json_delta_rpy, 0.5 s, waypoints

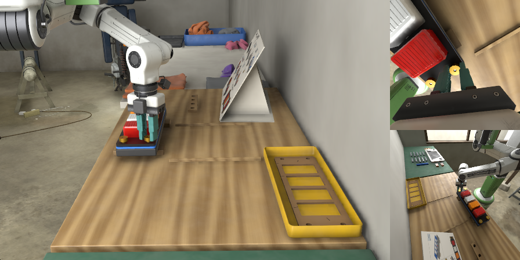R 552 218 74, 0 -1 -100, 98 -21 0, 24. Base. Camera 937 -939 533, -20 92 -35, 98 20 -3

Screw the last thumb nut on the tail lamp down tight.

{"arm": {"position": {"x": -0.1, "y": -0.1, "z": 0.7}, "rotation": {"roll": 0.6, "pitch": -0.5, "yaw": -67.8}, "grip": 0.00}, "base": {"forward": -0.4, "left": 0.4, "turn_left": 0.0}}
